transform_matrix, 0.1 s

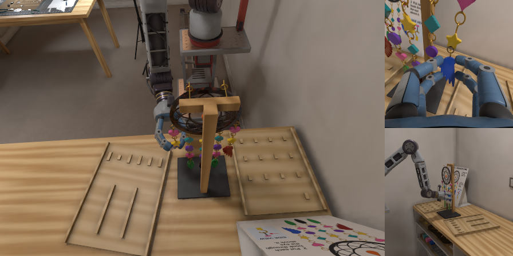R 845 -157 1013, 94 17 -31, 25 -94 24, 20, tips 19 -17 146, 18 19 146, -18 19 146, -18 -21 146. Base. Camera 1146 -105 1551, -56 1 -83, 6 100 -2
matrix: 0.250 0.247 0.936 0.845 0.297 -0.940 0.169 -0.157 0.922 0.236 -0.308 1.013; gripper: 0.020; thumb: 0.019 -0.017 0.146; index: 0.018 0.019 0.146; middle: -0.018 0.019 0.146; ring: -0.018 -0.021 0.146
base: 0.000 0.000 0.000

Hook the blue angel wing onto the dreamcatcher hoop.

matrix: 0.250 0.247 0.936 0.851 0.297 -0.940 0.169 -0.156 0.922 0.236 -0.308 1.010; gripper: 0.005; thumb: 0.019 -0.014 0.145; index: 0.018 0.014 0.144; middle: -0.018 0.013 0.144; ring: -0.018 -0.012 0.143
